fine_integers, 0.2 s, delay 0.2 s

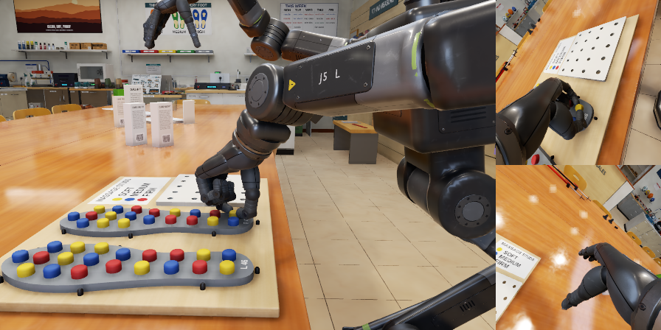R 582 -117 323, 0 0 -100, 100 0 0, 96, tips 15 -12 123, 21 106 124, 4 106 125, -13 107 122, -28 104 102. L 403 236 20, 0 0 -100, -76 64 0, 5, tips 18 -32 107, 19 -59 108, 7 -45 62, -10 -43 56, -22 -41 51. Camera 346 770 230, 6 -97 -22, -100 -6 1
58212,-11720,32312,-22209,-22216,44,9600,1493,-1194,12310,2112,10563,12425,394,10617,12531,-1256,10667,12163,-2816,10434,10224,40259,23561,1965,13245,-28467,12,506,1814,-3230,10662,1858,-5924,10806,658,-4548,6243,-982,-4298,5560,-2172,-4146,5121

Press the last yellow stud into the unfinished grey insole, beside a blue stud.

58194,-11711,32307,-22208,-22217,27,9600,1493,-1193,12310,2113,10562,12425,393,10616,12531,-1256,10666,12164,-2816,10434,10224,40214,23496,1087,13244,-28456,-3,0,1877,-3873,10420,2003,-5073,10331,660,-4551,6235,-996,-4276,5548,-2133,-4150,5139
